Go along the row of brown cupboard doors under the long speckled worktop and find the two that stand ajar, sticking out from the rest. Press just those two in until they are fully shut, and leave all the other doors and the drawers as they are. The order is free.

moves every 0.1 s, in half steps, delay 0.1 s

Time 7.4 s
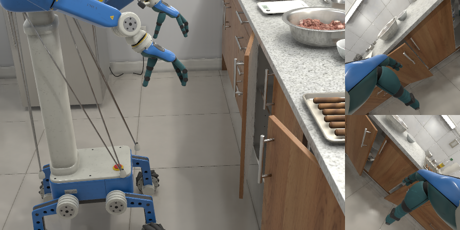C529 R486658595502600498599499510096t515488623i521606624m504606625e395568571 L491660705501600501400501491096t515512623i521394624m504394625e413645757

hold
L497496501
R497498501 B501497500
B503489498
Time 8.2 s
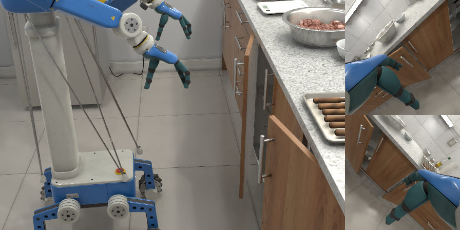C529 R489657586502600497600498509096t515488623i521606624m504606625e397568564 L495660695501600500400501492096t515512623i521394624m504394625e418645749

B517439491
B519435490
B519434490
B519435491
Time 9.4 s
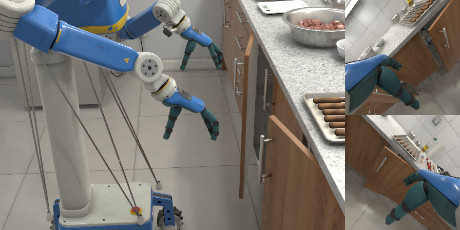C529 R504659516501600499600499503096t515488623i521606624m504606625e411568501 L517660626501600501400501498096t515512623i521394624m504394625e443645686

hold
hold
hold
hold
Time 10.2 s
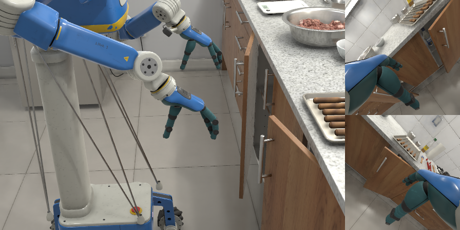C529 R504658517501600498600499503096t515488623i521606624m504606625e411568501 L517660626501600501400501499096t515512623i521394624m504394625e444645685

hold
R506508507500500496500 L497508523500500496500
R513520510499500491500 L494518545501500492500e488500562
R520532513501500487500 L492530575500500489500e480496598
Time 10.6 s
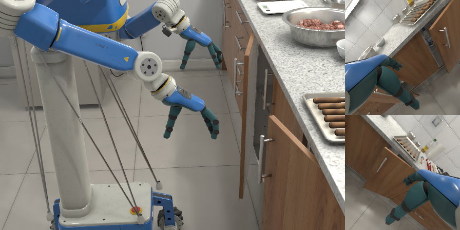C529 R505659518503600498600497503096t515488623i521606624m504606625e411569501 L517661629503600501400503498096t515512623i521394624m504394625e443645686

R525538517499500487500 L494536591499500487500e457490601
R533544521500500485500 L494544604500500485500
R536548522501500483500 L495548607501500483500
R537548520501500483500 L498548606501500483500
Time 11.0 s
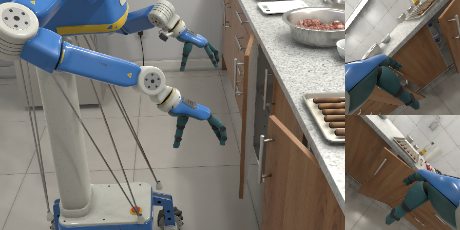C529 R511668521512599498599488503096t515488623i521606624m504606625e410584504 L516669647512599501401512499096t515512623i521394624m504394625e436644706

R537550520501500483500 L502548607501500483500
R536546522501500483500 L504550608501500483500e450452585
R535544524501500483500 L505552611501500483500e455450579
R536542527500500485500 L504550613500500485500e458452567
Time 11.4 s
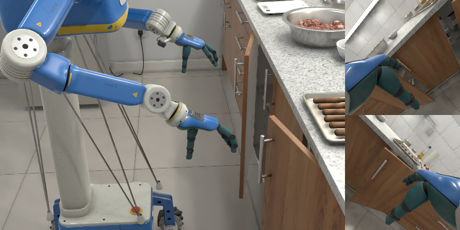C529 R518677525523597499597477503096t515488623i521606624m504606625e411600510 L518678667523597501403523499096t515512623i521394624m504394625e425636724

R536546527500500485500 L506548613500500485500e460456552
R539546526500500485500 L511544611501500483500e466462538
R543548523501500483500 L516542609501500483500
R546544520501502483500 L521542607501500483500
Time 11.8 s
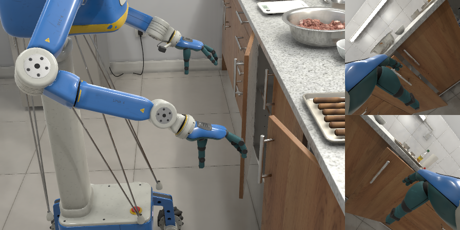C529 R527687529533594499594467503096t515488623i521606624m504606625e414614519 L520688689533594502406533499096t515512623i521394624m504394625e417627735

R545544517501502483500 L528546608501500483500
R547538518501500483500 L536548603501498483500
R546536520500500485500 L545544598501498483500
R549534519500500485500 L555540591501500483500
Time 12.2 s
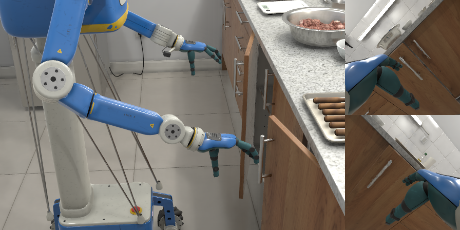C529 R536695533544590499590456503096t515488623i521606624m504606625e420625527 L527697709544590502410544499096t515512623i521394624m504394625e414626734

R551534518500500485500 L563536586501500483500
R552530511501500483500 L574530567500500485500
R554524510501500483500 L582526548500500485500
R553516508499502487500 L582516527501500487500
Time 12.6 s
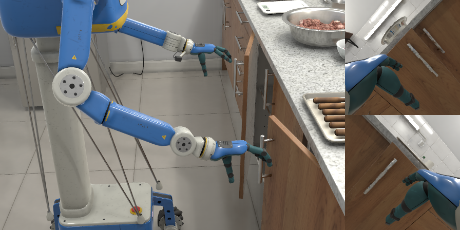C529 R547702536553585500585447502096t515488623i521606624m504606625e430633534 L541704724553585501415553499096t515512623i521394624m504394625e420637720

R556510507499500491500 L575508513501498492500
R555504504 L567500507
R556498502 L559498506501500498500
R554494501 L555496504
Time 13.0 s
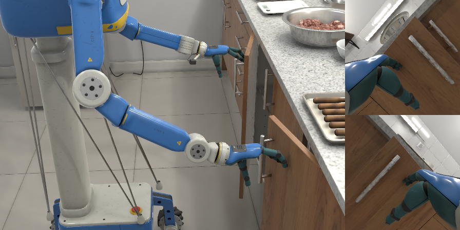C529 R558705537558582500582442503096t515488623i521605625m504606625e441636538 L556706727557582502418557499096t515512623i521395625m504394625e436642711

R556496502 L556496502
R552498501 L553498503
R549496502 L548498505
R545494502 L543496506e552498490
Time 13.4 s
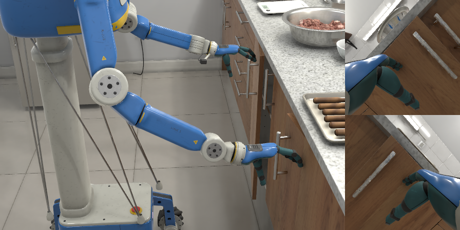C529 R569705537558582500582442502096t515488623i521606624m504606625e452635539 L567706727558582502418558499096t515512623i521394624m504394625e447642711

R540494502 L540496504e549496488
R537496501 L536496502e545494491
R532496501 L533496499e538492497
R525496502 L527496498
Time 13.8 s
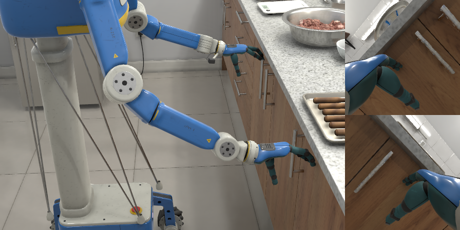C529 R577704537558582499582442502096t515488623i521606624m504606625e462634540 L575706728557582502418558499096t515512623i521394624m504394625e457641709

R519496502 L518496499
R516496503 L518498499i500497499
Ri500504499m500504500 Li500495498m500496499
Ri500506498m500505499 Li500493498m500494499
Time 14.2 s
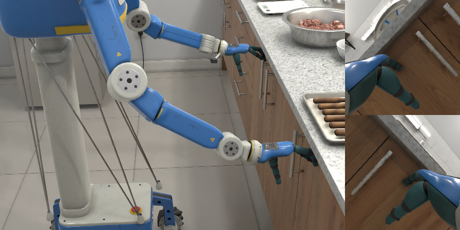C529 R579704537558581499581442503096t515488623i521601626m504603626e466633540 L576705728558581502419558499096t515512623i521399626m504398626e461640708

Ri500507497m500506499 Li500492497m500493499
Ri500508497m500507499 Li500491497m500492499
R501500503i500509497m500508499 L502502501i501490497m500492499
R480500502i500510496 L480502500i501490496m500491499
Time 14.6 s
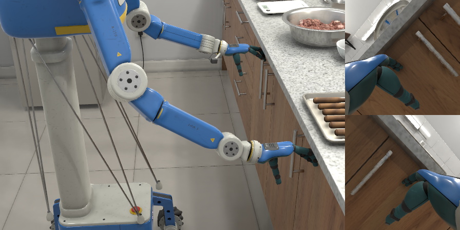C529 R579704537558581499581442502096t515488623i521601626m504603626e466634541 L576705728559581502419559499096t515512623i521398625m504397626e461640708

R447500501i500510496m500508498 L452498499i501490496
R416498499i500504499 L419494500i500496498m500495499
R392498497i500497501m500498500 L393492500i500501500m500502500
R386496497i500495502m500496501 L385494499m500504500
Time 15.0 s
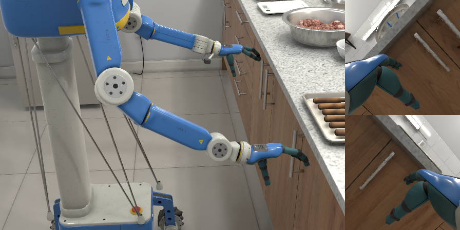C529 R568705537557582499582443502096t515488623i521612622m504611624e455635539 L566706728557582502418557499096t515512623i521392623m504388625e450642711

R397498497i500496502 L401498497i500501500m500505501
R419498496 L421500496
R450498496m500499500 L451498497
R475498498 L475498498
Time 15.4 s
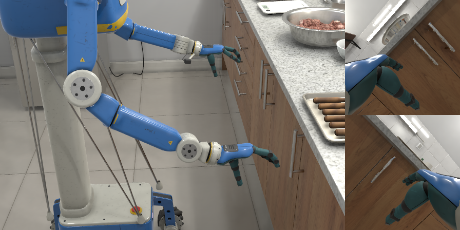C529 R549704536558582499582442502096t515488623i521606624m504607625e434635538 L547705727557582502418557499096t515512623i521398626m504394625e429642710

hold
hold
hold
hold
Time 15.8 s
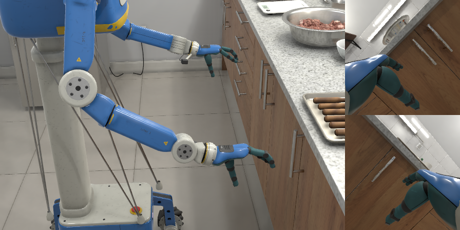C529 R548704536558582499582442502096t515488623i521606624m504607625e433635538 L546705727557582502418557499096t515512623i521398626m504394626e428642710

hold
R498496499 L497496501
R496494498
hold
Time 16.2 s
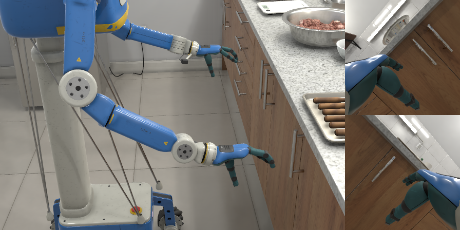C529 R548704536558582499582442502096t515488623i521606624m504607625e433635537 L546705727557582502418557499096t515512623i521398626m504394626e428642710

hold
hold
hold
hold
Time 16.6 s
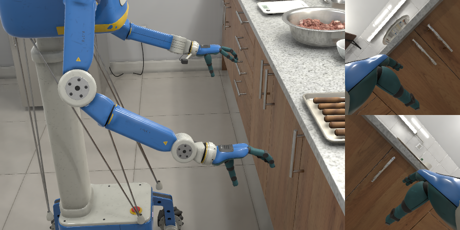C529 R548704536558582499582442502096t515488623i521606624m504607625e433635537 L546705727557582502418557499096t515512623i521398626m504394626e428642711

hold
hold
hold
hold
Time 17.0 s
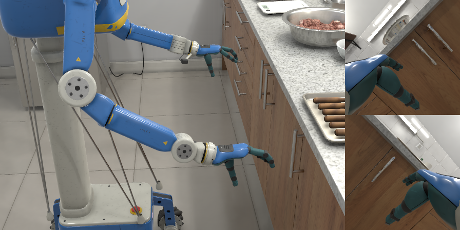C529 R548704536558582499582442502096t515488623i521606624m504607625e433635537 L546705727557582502418557499096t515512623i521398626m504394626e428642711

hold
hold
hold
hold
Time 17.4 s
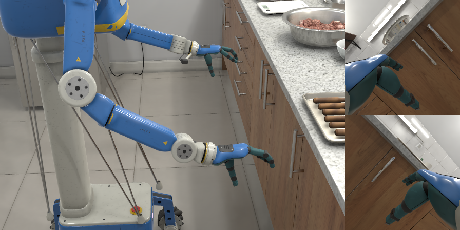C529 R548704536558582499582442502096t515488623i521606624m504607625e433635537 L546705727557582502418557499096t515512623i521398626m504394626e428642711

hold
hold
hold
hold
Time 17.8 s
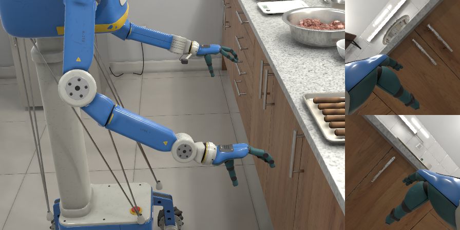C529 R548704536558582499582442502096t515488623i521606624m504607625e433635537 L546705727557582502418557499096t515512623i521398626m504394626e428642711

done
